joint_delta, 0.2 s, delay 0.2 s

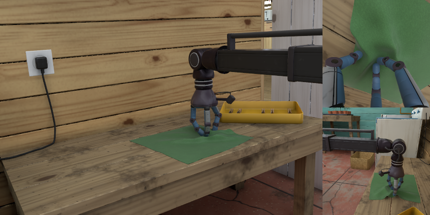R joints -45 229 229 1 -90 -93, 683 634 435, -1 0 -100, -75 67 1, 27, tips 0 -45 147, 9 5 147, -9 5 146. Torso joints 201. Camera -368 528 762, 95 23 -22, 22 -97 -6

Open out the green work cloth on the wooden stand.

R501500500502500500495t500509501i500500500m500500500
